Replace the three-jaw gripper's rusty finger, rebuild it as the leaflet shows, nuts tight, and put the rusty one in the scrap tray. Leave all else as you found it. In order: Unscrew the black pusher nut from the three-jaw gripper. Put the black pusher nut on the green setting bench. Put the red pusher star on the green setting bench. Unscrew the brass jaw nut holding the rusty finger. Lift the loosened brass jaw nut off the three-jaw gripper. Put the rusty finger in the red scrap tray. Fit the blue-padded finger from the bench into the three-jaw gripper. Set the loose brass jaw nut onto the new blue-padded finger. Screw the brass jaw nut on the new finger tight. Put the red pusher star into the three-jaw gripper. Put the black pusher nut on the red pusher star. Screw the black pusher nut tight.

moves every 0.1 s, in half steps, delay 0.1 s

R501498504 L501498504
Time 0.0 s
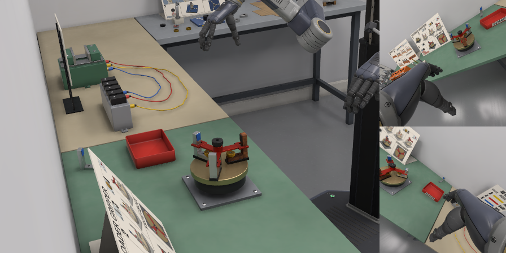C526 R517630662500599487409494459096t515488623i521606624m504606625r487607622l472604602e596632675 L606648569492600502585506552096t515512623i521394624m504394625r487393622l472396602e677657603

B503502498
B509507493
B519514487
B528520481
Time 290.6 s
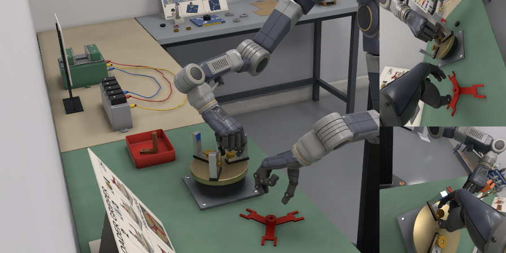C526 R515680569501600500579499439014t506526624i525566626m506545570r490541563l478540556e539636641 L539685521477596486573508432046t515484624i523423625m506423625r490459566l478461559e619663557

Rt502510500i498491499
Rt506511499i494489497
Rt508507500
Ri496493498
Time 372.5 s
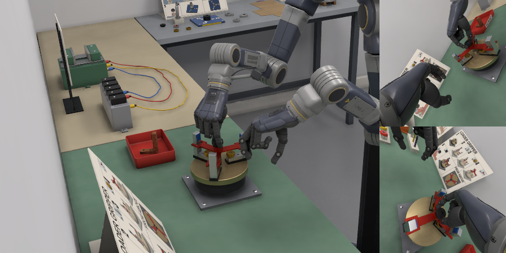C526 R506668566500600500454500411005t500532624i528561626m507544570r490541562l478540556e555651648 L532659525477597489595520477046t515484625i524423625m506423625r490460566l479461559e618662553

Rt514504499i493494498
Rt515505499i493494498
Rt516506499i493493498
Ri495491497
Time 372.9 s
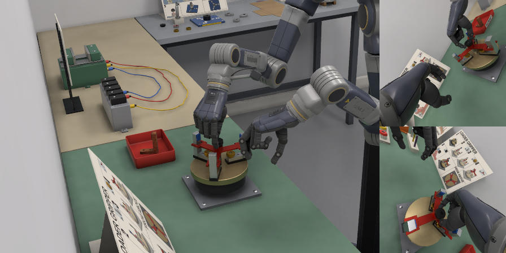C526 R506668566500600500454500411010t505529624i520565626m507544570r490541563l478540556e554651648 L532659525477597489595520477046t515484625i524423625m506423625r490460566l479461559e618662553

Rt510497501i496501500
Rt508494501i497504500
Rt507492501i499506500
Rt499496500i503503500
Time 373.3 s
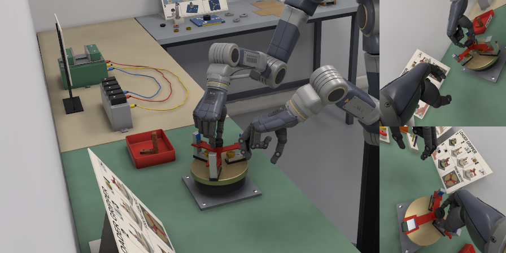C526 R506668567500600500453500411017t514524625i515569626m507544570r490541563l478540556e554651648 L532659525477597489595520477046t515484625i524423625m506423625r490460566l479461559e618662554

Rt491499500i510500500m500500501
Rt485505500i515495500
Rt484508500i515492500
Rt491509499i508492499
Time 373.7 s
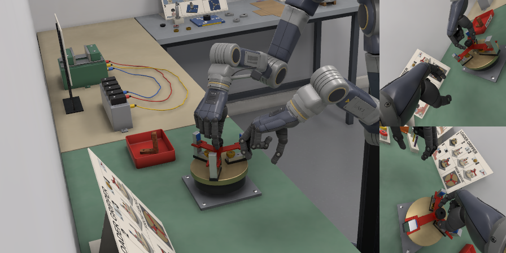C526 R506668566500600500453501411017t503524625i528568626m507544570r490541563l478540556e555651648 L532659525477597489595520477046t515484625i524423625m506423625r490460566l479461559e618662553

Rt500510500i500491499
Rt507511499i495490498
Rt508510500i494490498
Rt509505500i495493498
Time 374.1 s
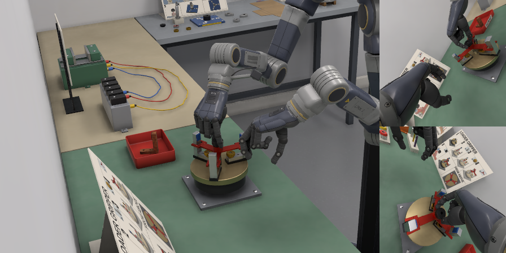C526 R506668567500600500453500412004t499533625i531560626m507544571r490541563l478540556e555651648 L532659525477597489595520477046t515484625i524423625m506423625r490460566l479461559e618662553

Ri494494498l501500501
Rt509505499
Rt510505499i494494497
Rt512504499i494494497
Rt512505499i493494497
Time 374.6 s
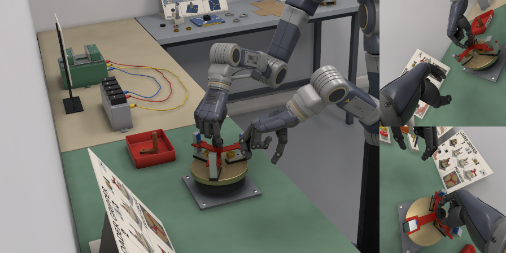C526 R506668566500600500454500411006t500532624i528561626m507544571r490541563l479540557e555651648 L532659525477597489595520477046t515484625i524423625m506423625r490460566l479461559e618662553

Rt513505499i494494498
Rt513506499i494493498
hold
Rt507504499i498494498
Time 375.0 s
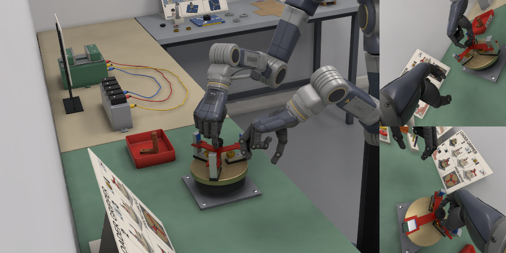C526 R506668566500600500454500411010t504529624i521565626m507544571r490541563l479540557e554651648 L532659525477597489595520477046t515484625i524423625m506423625r490460566l479461559e618662553

Rt505497500i500501499
Rt504492501i501505500
Rt504493501i500505500
Rt503496501i498503500
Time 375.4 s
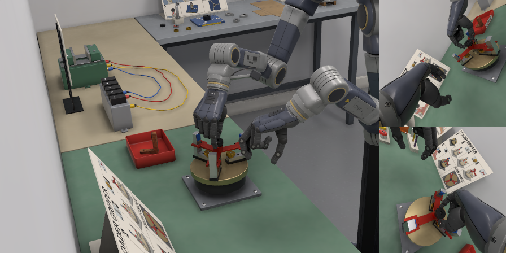C526 R506668567500600500454500411016t508525624i520568626m507544571r490541563l479540557e555651648 L532659525477597489595520477046t515484625i524423625m506423625r490460566l479461559e618662554

Rt504498500i496502500
Rt505499500i495501500
Rt499500500i501500500
Rt501500500i500500499m500500502r500500501
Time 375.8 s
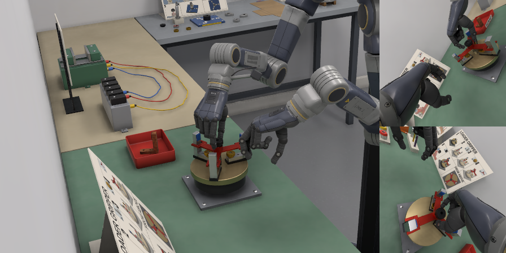C526 R506668567500600500453500412022t513521624i516572626m507544571r490541563l479540557e555651648 L532659525477597489595520477046t515484625i524423625m506423625r490460566l479461559e618662553

Rt502501500i499500499m499500504r500500502l500499502
Rl500499503
Rt502496500i499505500r500500502l500500502
Rl500500501
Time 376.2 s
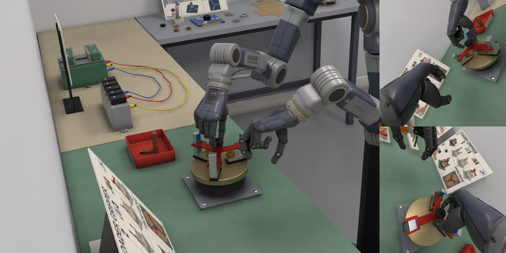C526 R506668567500600500453500412021t515521625i515572625m506544574r490541565l479539559e555651648 L532659525477597489595520477046t515484625i524423625m506423625r490460566l479461559e618662553

hold
hold
R501492502t500493500i500507500
R501478502t500487500i500513500
R502466501t500488500
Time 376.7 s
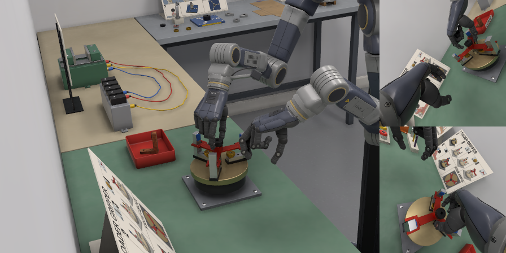C526 R506668567500600501453501412029t515516625i515577625m506544574r490541566l479539560e554651648 L532659525477597489595520477046t515484625i524423625m506423625r490460566l479461559e618662553

R503462503498500501500
R504464505497500503500
R502468512492502509500
R502470527486504515500
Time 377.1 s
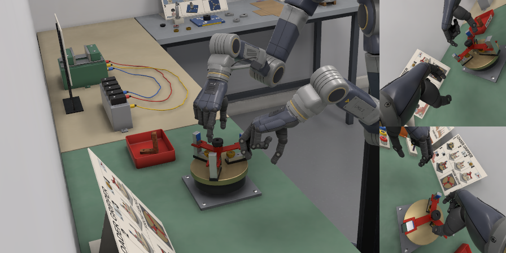C526 R506660567499600499453499412047t515505625i515589625m506544574r490541566l479539560e552649647 L532659525477597489595520477046t515484625i524423625m506423625r490460566l479461559e618662553

R503476545481506518500
R502482560479508521500
R501490571477510522500
R499498580477510520500
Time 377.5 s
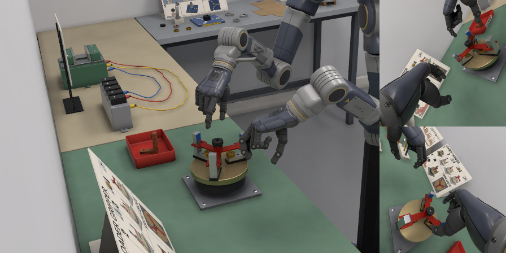C526 R506655574486598486451481415047t515504625i515589625m506544574r490541566l479539560e561656655 L532659525477597489595520477046t515484625i524423625m506423625r490460566l479461559e618662553

R498504589481512518500
R497506595485514513500
R496510597494516506500
R495512594503516497500
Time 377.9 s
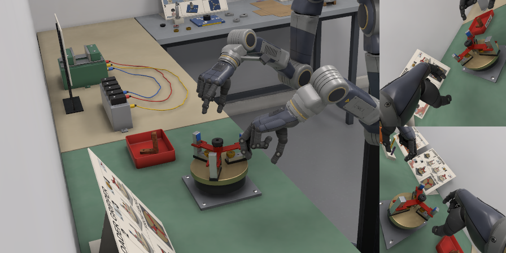C526 R505655593471592474447462424047t515504625i515589625m506544574r490541566l479539560e581662666 L532659525477597489595520477046t515484625i524423625m506423625r490460566l479461559e618662553

R495512585510512491500
R494510571512510490500
R495508552512508490500
R500504534508504493500
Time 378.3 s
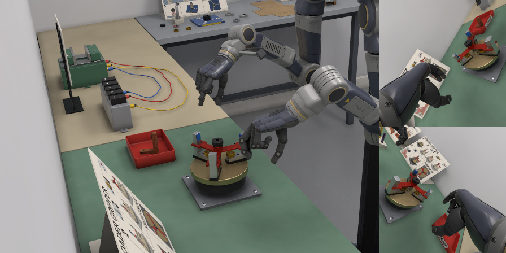C526 R503658611473594481438468428047t515504625i515589625m506544574r490541566l479539560e588663667 L532659525477597489595520477046t515484625i524423625m506423625r490460566l479461559e618662553

R500500515
hold
hold
hold
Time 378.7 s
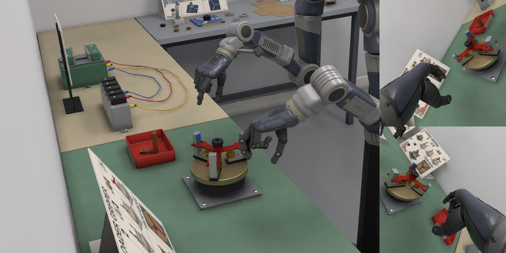C526 R503659615475596485436472428047t515504625i515589625m506544574r490541566l479539560e587663667 L532659525477597489595520477046t515484625i524423625m506423625r490460566l479461559e618662553

hold
R502500501
hold
R502500499
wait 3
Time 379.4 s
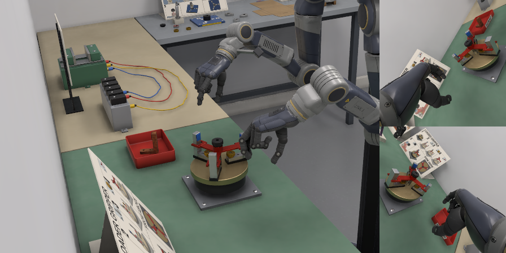C526 R503659615475596485436472428047t515504625i515589625m506544574r490541566l479539560e587663667 L532659525477597489595520477046t515484625i524423625m506423625r490460566l479461559e618662553

hold
hold
hold
hold
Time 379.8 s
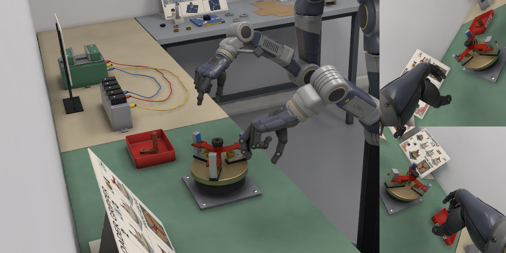C526 R503659615475596485436472428047t515504625i515589625m506544574r490541566l479539560e587663667 L532659525477597489595520477046t515484625i524423625m506423625r490460566l479461559e618662553

hold
hold
hold
hold
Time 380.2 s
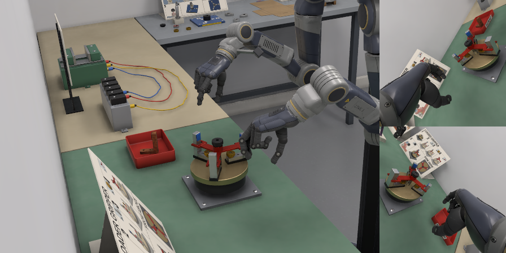C526 R503659615475596485436472428047t515504625i515589625m506544574r490541566l479539560e587663667 L532659525477597489595520477046t515484625i524423625m506423625r490460566l479461559e618662553

done
